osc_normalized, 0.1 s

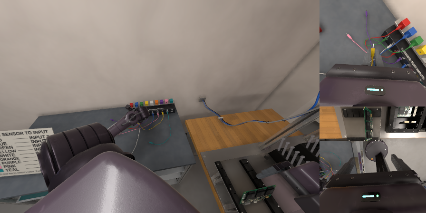R 325 -157 1248, 0 0 -100, -56 -83 0, 110. L 343 526 966, -2 61 -79, 98 19 11, 11. Base. Head 42 45. Camera 114 56 1593, 52 47 -71, 67 -74 0

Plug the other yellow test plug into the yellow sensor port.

[0.000, 0.000, 0.000, 0.000, 0.000, 0.000, -1.00, 0.050, -0.002, 0.020, -0.002, 0.002, -0.093, 1.00, 0.000, 0.000, 0.000, 0.000, 0.000]
